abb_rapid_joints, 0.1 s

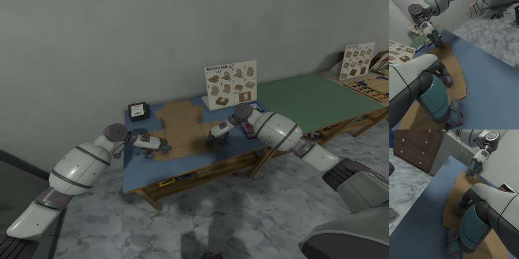R joints 48 50 -35 98 94 -73 -67, 605 -243 2, -1 10 -99, 0 99 10, 25, tips 24 26 133, 25 89 135, 8 55 93. L joints 51 39 -40 102 82 -72 -54, 605 96 3, 0 -12 -99, 0 99 -12, 26, tips 24 -26 133, 25 -89 135, 9 -54 93. Torso joints 484. Base. Head -13 48. Camera 188 -18 646, 65 -15 -75, -23 -97 0
T_ROB_R: MoveAbsJ [48.2,50.1,-35.1,98.2,93.7,-73.2,-66.6], vmax, fine, tool0;
T_ROB_R: g_MoveTo 25.3;
T_ROB_R: Set_thumb [24.0,26.1,133.2];
T_ROB_R: Set_index [25.2,88.9,135.1];
T_ROB_R: Set_middle [8.2,54.6,92.9];
T_ROB_L: MoveAbsJ [51.0,38.7,-39.8,101.9,82.3,-71.7,-54.4], vmax, fine, tool0;
T_ROB_L: g_MoveTo 25.5;
T_ROB_L: Set_thumb [24.4,-25.7,133.5];
T_ROB_L: Set_index [24.9,-88.8,135.1];
T_ROB_L: Set_middle [8.6,-54.4,93.5];
Set_torso [484.3];
Set_base [0.0,0.0,0.0];
Set_head [-13.1,48.5];

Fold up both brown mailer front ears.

T_ROB_R: MoveAbsJ [48.8,50.1,-34.9,99.8,94.0,-73.5,-64.8], vmax, fine, tool0;
T_ROB_R: g_MoveTo 13.1;
T_ROB_R: Set_thumb [24.5,27.3,133.6];
T_ROB_R: Set_middle [8.1,54.6,92.8];
T_ROB_L: MoveAbsJ [51.8,38.5,-39.7,103.3,82.3,-72.3,-52.5], vmax, fine, tool0;
T_ROB_L: g_MoveTo 13.0;
T_ROB_L: Set_thumb [24.3,-27.5,133.5];
T_ROB_L: Set_index [24.9,-88.5,134.3];
T_ROB_L: Set_middle [8.4,-54.4,93.9];
Set_base [0.0,0.1,0.0];
Set_head [-13.0,48.4];
